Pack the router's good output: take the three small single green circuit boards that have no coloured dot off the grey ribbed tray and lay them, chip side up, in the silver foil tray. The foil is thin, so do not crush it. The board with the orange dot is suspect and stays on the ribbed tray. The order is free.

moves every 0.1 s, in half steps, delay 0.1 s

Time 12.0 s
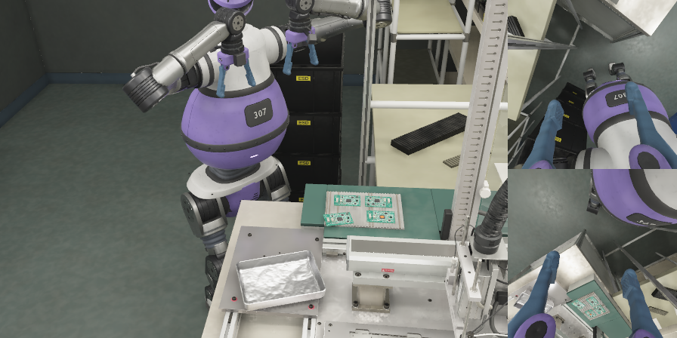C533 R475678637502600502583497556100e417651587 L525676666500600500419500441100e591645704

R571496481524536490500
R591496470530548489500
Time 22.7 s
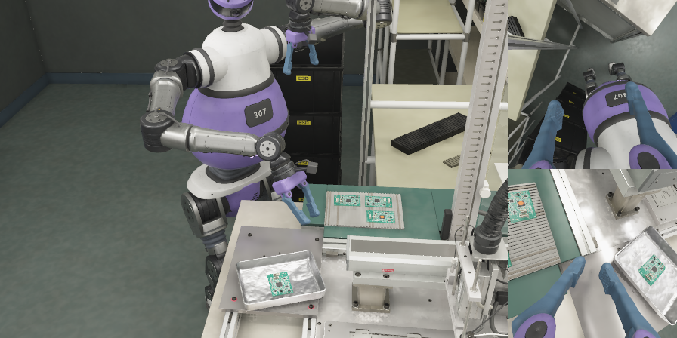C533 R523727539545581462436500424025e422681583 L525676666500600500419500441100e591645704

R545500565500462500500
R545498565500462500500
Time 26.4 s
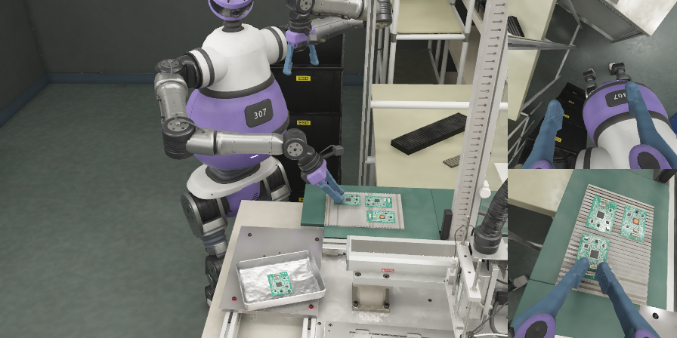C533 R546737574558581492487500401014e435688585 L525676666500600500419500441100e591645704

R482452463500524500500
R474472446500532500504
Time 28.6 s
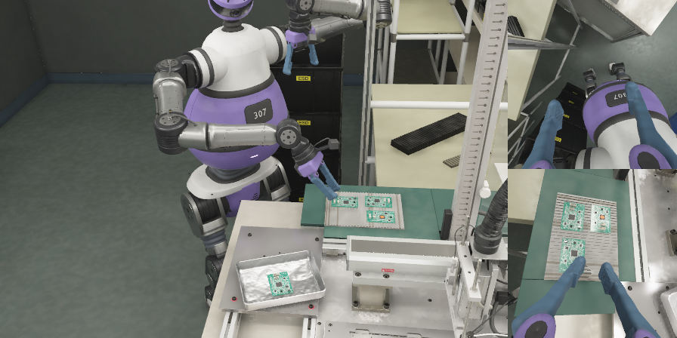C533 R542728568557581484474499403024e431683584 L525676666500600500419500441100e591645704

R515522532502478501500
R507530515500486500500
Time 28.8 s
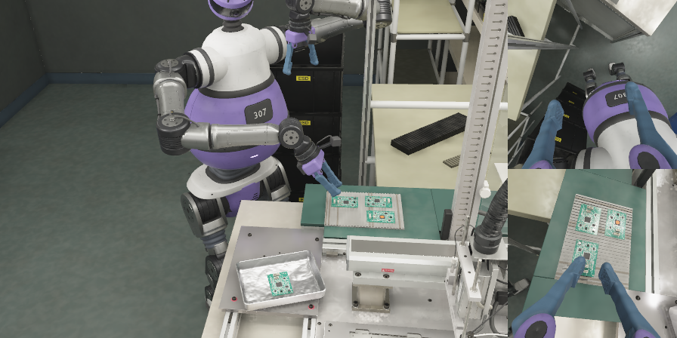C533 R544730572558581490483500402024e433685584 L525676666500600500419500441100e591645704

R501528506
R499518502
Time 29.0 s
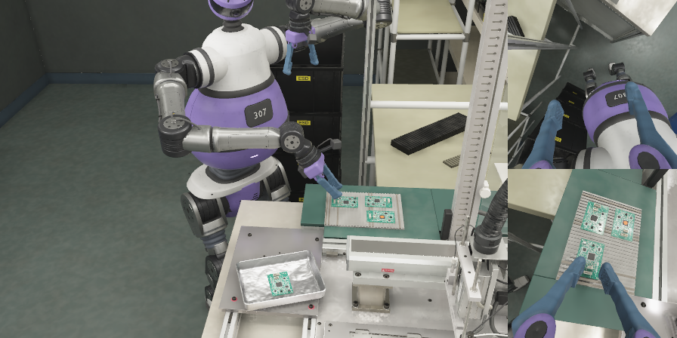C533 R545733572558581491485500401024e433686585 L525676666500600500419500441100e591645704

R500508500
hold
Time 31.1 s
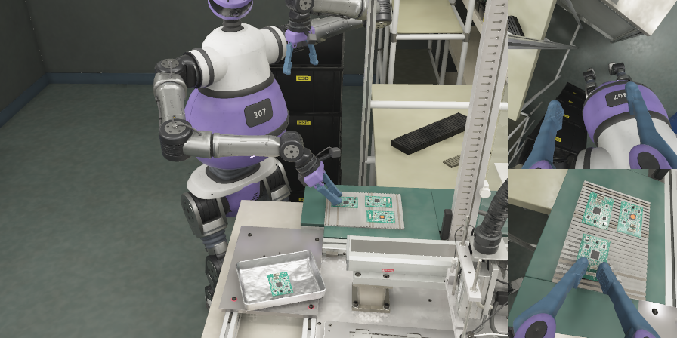C533 R545739573559580491485500401016e433690585 L525676667500600500419500441100e591645704

hold
hold
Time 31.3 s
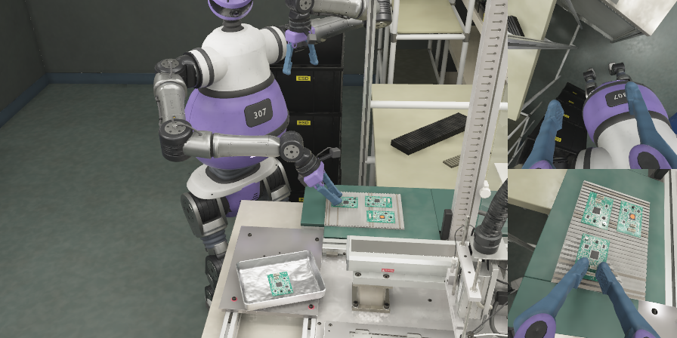C533 R545739572559580491485500401014e433690585 L525676667500600500419500441100e591645704

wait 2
R498500503
R497482501
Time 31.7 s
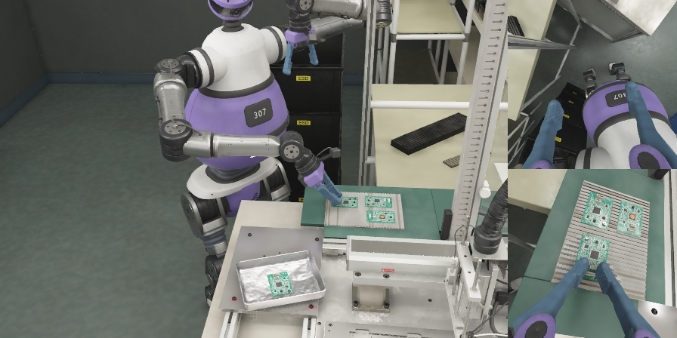C533 R545739572559580491485499401014e433690585 L525676667500600500419500441100e591645704

R496456488502510501500
R488440475500520500500e495462494
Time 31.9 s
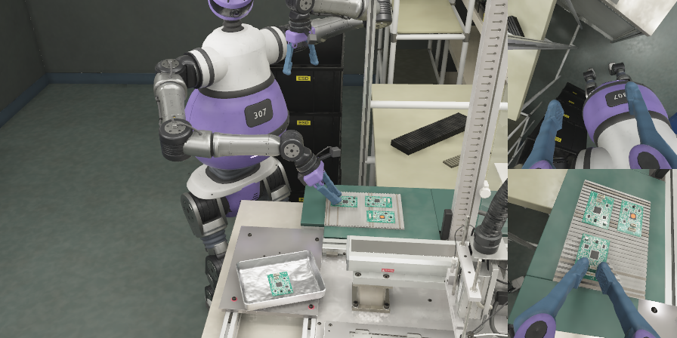C533 R544738573558581491485500401014e432689585 L525676666500600500419500441100e591645704

R481452458500528500500
R473474440500534500500
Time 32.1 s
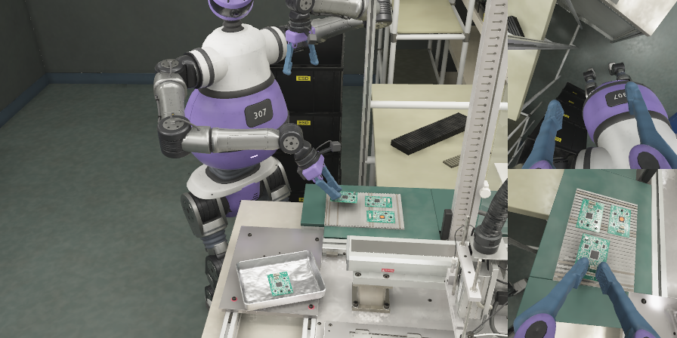C533 R543731570557581487478500403014e432685584 L525676666500600500419500441100e591645704

R470490431500538500500
R469498432500538500500
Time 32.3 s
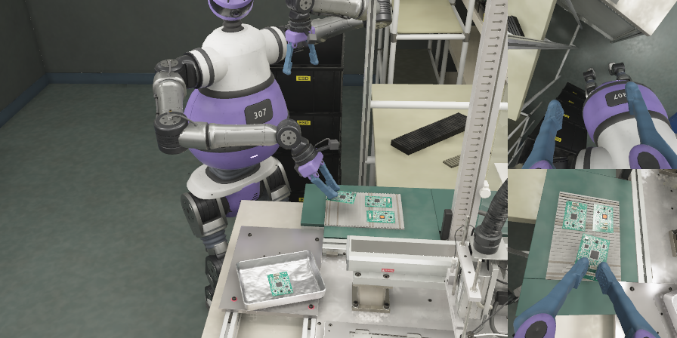C533 R540728564555581480465500406014e430683584 L525676666500600500419500441100e591645704

R468500434500538500500
R469500432499538502500
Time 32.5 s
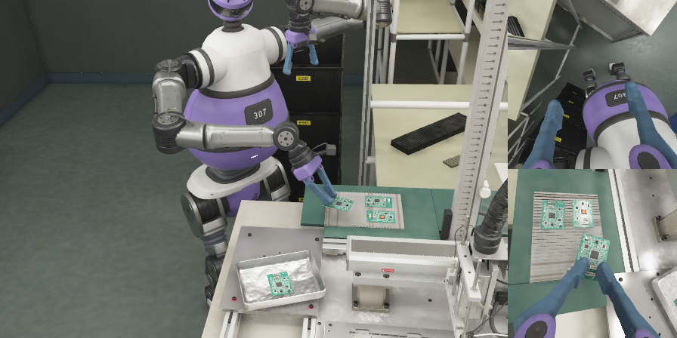C533 R537728556552581472452501412014e429682584 L525676666500600500419500441100e591645704

R469500432497538501500
R469498432498538499500
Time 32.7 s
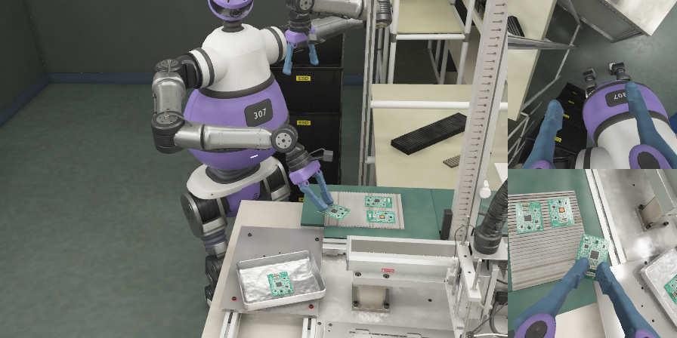C533 R533728549547581465440500420014e429682584 L525676666500600500419500441100e591645704

R466498433500538500500
R468500434500538500500
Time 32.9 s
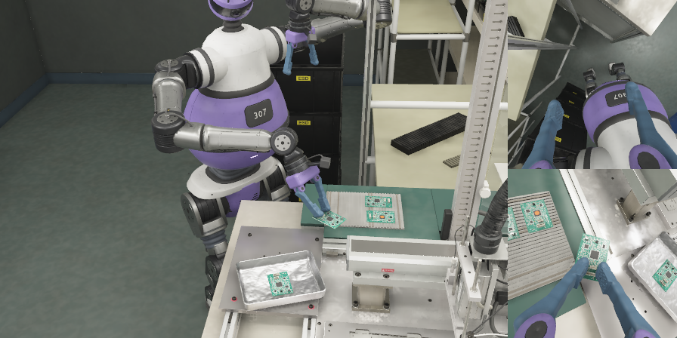C533 R530728541542581458429500430014e429682584 L525676666500600500419500441100e591645704

R469500435499538502500
R468500434499536502500
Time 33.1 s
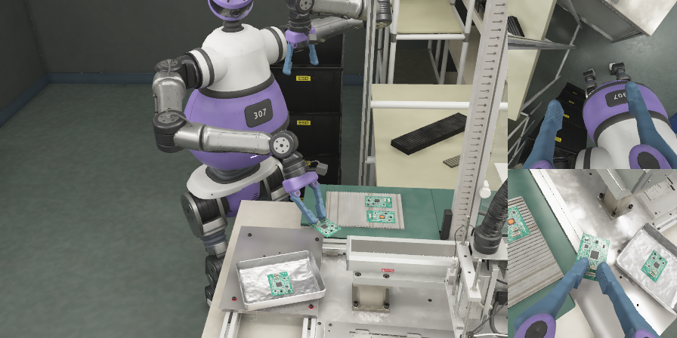C533 R526727534535581453419501441014e430681584 L525676666500600500419500441100e591645704

R468500434498536499500
R468500434498538499500
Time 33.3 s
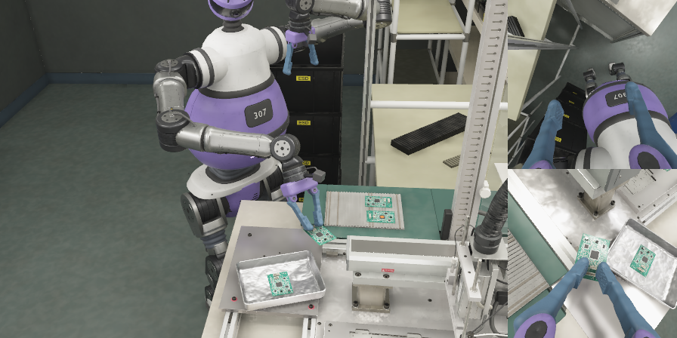C533 R523727527528581449412500453014e433681584 L525676666500600500419500441100e591645704

R469504435500538500500
R468508437499534502500
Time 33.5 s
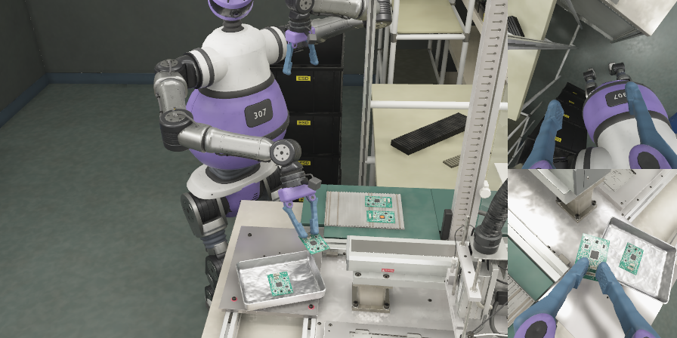C533 R519728519520581445406500466014e436681585 L525676666500600500419500441100e591645704

R473516445499520502500
R479524456497508501500
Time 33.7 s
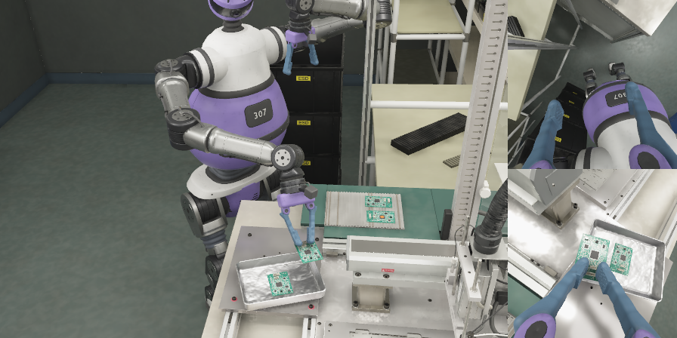C533 R515728512512581443402500479014e440681586 L525676666500600500419500441100e591645704

R488528475498502499500
R496524492
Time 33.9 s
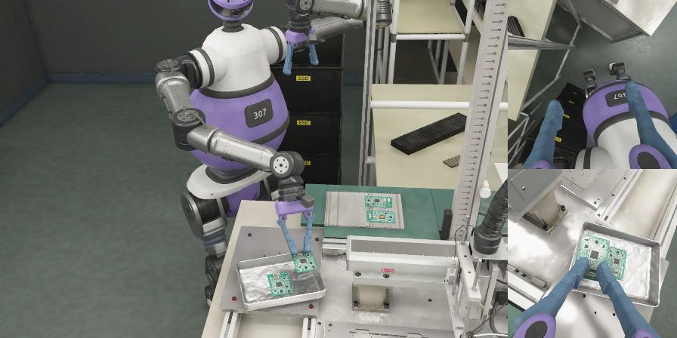C533 R513731507510581442402500482014e443682587 L525676666500600500419500441100e591645704

R500514500500500500500
hold
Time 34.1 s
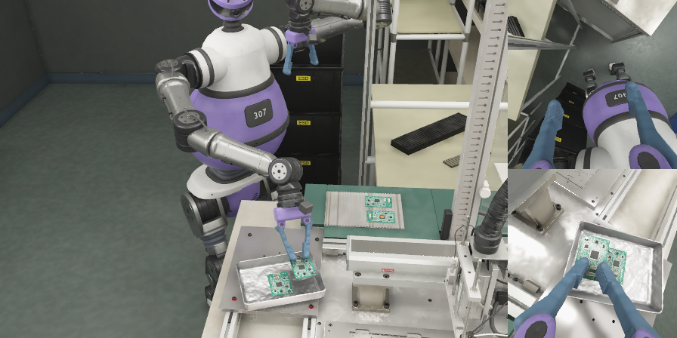C533 R512734506510581442402500482014e443684587 L525676666500600500419500441100e591645704

hold
R500510500
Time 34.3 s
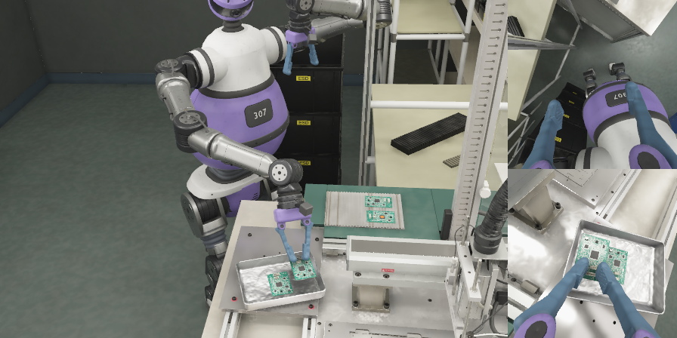C533 R512734506510581442402500483014e443684587 L525676666500600500419500441100e591645704

R500520500
R499526497
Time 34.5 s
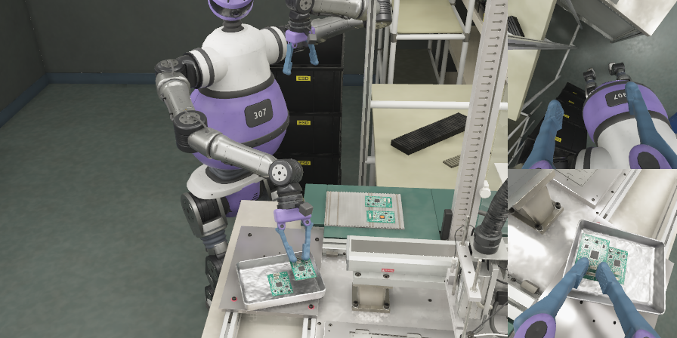C533 R512736506510581442402500483014e444685587 L525676666500600500419500441100e591645704

R499530497
R498528499
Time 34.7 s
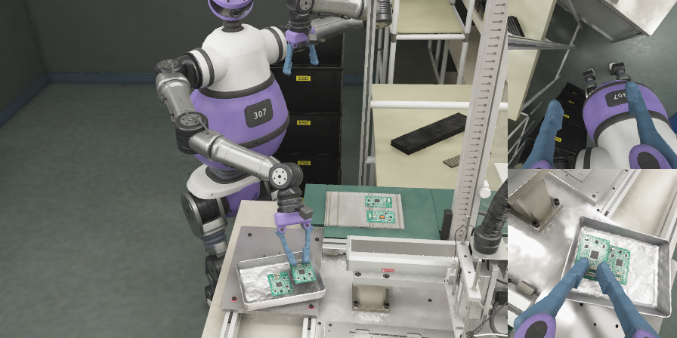C533 R512738506510581442402500483014e444686587 L525676666500600500419500441100e591645704

R498522499
R500516500
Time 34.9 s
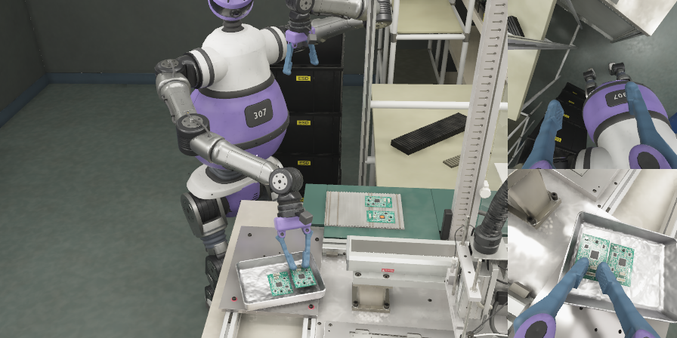C533 R512741506510581442402500483014e444687588 L525676666500600500419500441100e591645704

R500512500
R500506500
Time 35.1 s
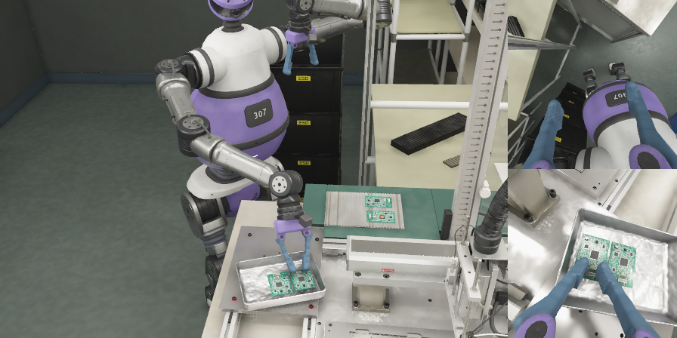C533 R512743505510581442402500483014e445688588 L525676666500600500419500441100e591645704

hold
hold
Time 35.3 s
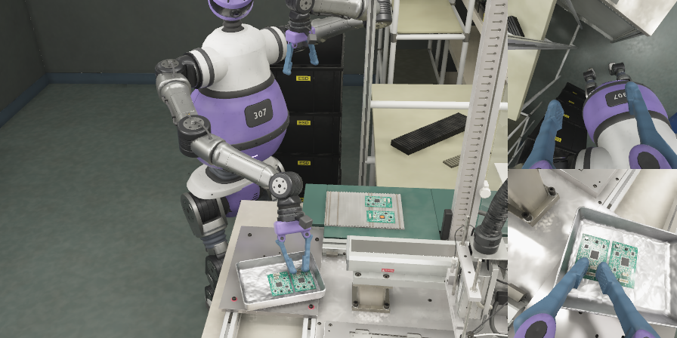C533 R512744505510581442402500483014e445688588 L525676666500600500419500441100e591645704

hold
R500500500500500500514
R500500500500500500508
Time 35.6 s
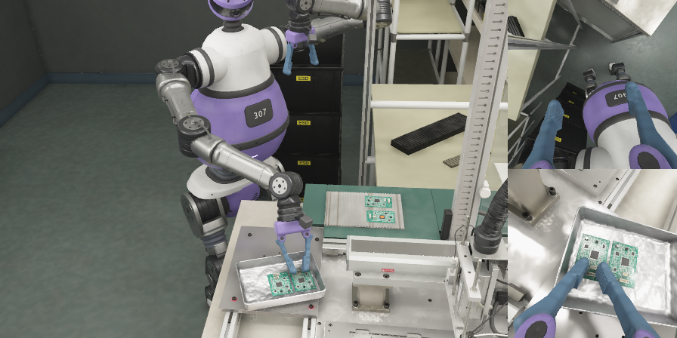C533 R512744505510581442402500483014e445689588 L525676666500600500419500441100e591645704

hold
hold
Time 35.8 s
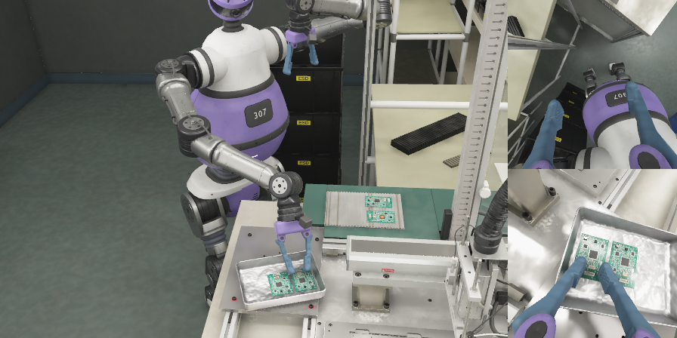C533 R512744505510581442402500483028e445688588 L525676666500600500419500441100e591645704

hold
hold
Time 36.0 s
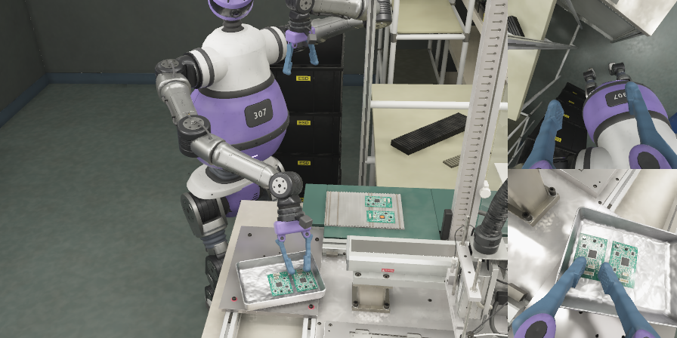C533 R512744505510581442402500483022e445688588 L525676666500600500419500441100e591645704

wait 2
R500484500
R502464501
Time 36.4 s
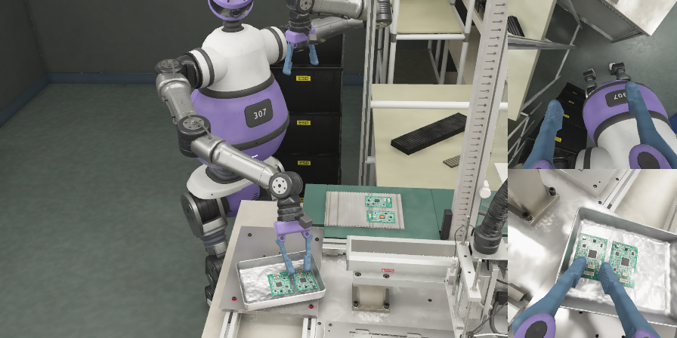C533 R512744505510581442402500483022e445688588 L525676666500600500419500441100e591645704

R505440506500498500500
R515428513500496500500
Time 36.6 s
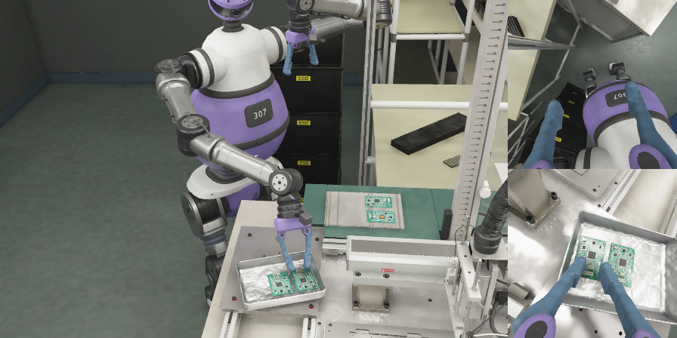C533 R512740506510581442402500482022e444687587 L525676666500600500419500441100e591645704

R536444532500484500500
R558468550500472500500
